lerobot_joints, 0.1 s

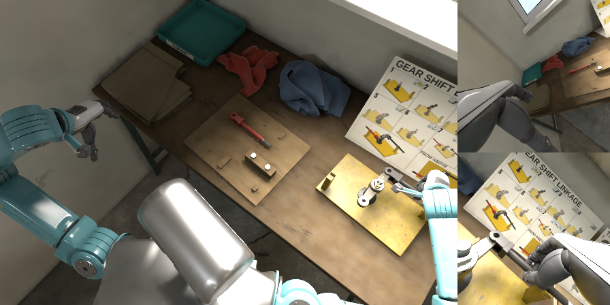R joints 127 95 -90 110 69 -78 44, 504 -534 923, 5 0 -100, 88 -48 4, 8, tips 15 33 124, 24 55 126, 5 55 125. L joints 164 62 -77 115 112 -112 58, 378 276 1159, 0 0 -100, -100 0 0, 96, tips 15 12 123, 21 -106 124, 4 -106 125. Torso joints 130. Base. Camera 76 -144 1830, 43 16 -89, 24 -97 -5
{"right_j1.pos": 126.5, "right_j2.pos": 94.8, "right_j3.pos": -90.2, "right_j4.pos": 110.1, "right_j5.pos": 68.7, "right_j6.pos": -77.8, "right_j7.pos": 43.7, "right_grip.pos": 8, "right_thumb_x.pos": 15.1, "right_thumb_y.pos": 32.6, "right_thumb_z.pos": 124.4, "right_index_x.pos": 24.4, "right_index_y.pos": 55.4, "right_index_z.pos": 125.6, "right_middle_x.pos": 5.1, "right_middle_y.pos": 55.0, "right_middle_z.pos": 124.8, "left_j1.pos": 163.7, "left_j2.pos": 61.7, "left_j3.pos": -76.8, "left_j4.pos": 114.5, "left_j5.pos": 111.8, "left_j6.pos": -112.5, "left_j7.pos": 58.4, "left_grip.pos": 100, "left_thumb_x.pos": 15.2, "left_thumb_y.pos": 12.0, "left_thumb_z.pos": 123.1, "left_index_x.pos": 21.2, "left_index_y.pos": -105.7, "left_index_z.pos": 124.2, "left_middle_x.pos": 4.1, "left_middle_y.pos": -106.2, "left_middle_z.pos": 125.3, "t1.pos": 129.9, "forward.pos": 0.0, "left.pos": 0.0, "turn_left.pos": 0.0}

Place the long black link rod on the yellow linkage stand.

{"right_j1.pos": 126.5, "right_j2.pos": 95.0, "right_j3.pos": -90.2, "right_j4.pos": 110.1, "right_j5.pos": 69.0, "right_j6.pos": -77.4, "right_j7.pos": 43.7, "right_grip.pos": 0, "right_thumb_x.pos": 15.8, "right_thumb_y.pos": 52.6, "right_thumb_z.pos": 117.4, "right_index_x.pos": 21.9, "right_index_y.pos": 46.1, "right_index_z.pos": 121.4, "right_middle_x.pos": 5.0, "right_middle_y.pos": 44.5, "right_middle_z.pos": 119.3, "left_j1.pos": 163.7, "left_j2.pos": 61.8, "left_j3.pos": -76.8, "left_j4.pos": 114.6, "left_j5.pos": 111.9, "left_j6.pos": -112.5, "left_j7.pos": 58.4, "left_grip.pos": 100, "left_thumb_x.pos": 15.2, "left_thumb_y.pos": 12.0, "left_thumb_z.pos": 123.1, "left_index_x.pos": 21.2, "left_index_y.pos": -105.7, "left_index_z.pos": 124.2, "left_middle_x.pos": 4.1, "left_middle_y.pos": -106.2, "left_middle_z.pos": 125.3, "t1.pos": 130.1, "forward.pos": -0.1, "left.pos": 0.0, "turn_left.pos": 0.0}
